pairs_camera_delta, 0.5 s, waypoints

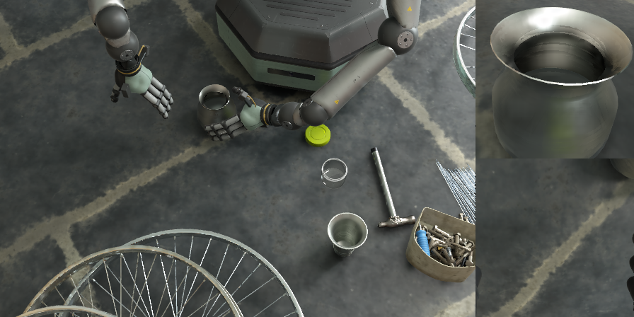R -256 -149 1678, 6 50 86, 97 18 -17, 126, tips 0 -75 145, 23 74 147, 0 74 147, -23 74 147. L -40 -136 1837, -80 -9 59, 41 -80 43, 126, tips 0 82 141, 23 -79 144, 0 -79 144, -23 -79 144. Camera 1587, -6 -50 -86

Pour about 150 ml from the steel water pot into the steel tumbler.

R: position x=+0 y=+0 z=+0 rotation rx=+0.0 ry=+0.0 rz=+0.0 | L: position x=-18 y=+3 z=+20 rotation rx=-0.2 ry=+0.1 rz=-0.2 thumb thumb_x=+0 thumb_y=-5 thumb_z=+4 index index_x=+0 index_y=+4 index_z=+2 middle middle_x=+0 middle_y=+4 middle_z=+2 ring ring_x=+0 ring_y=+4 ring_z=+2
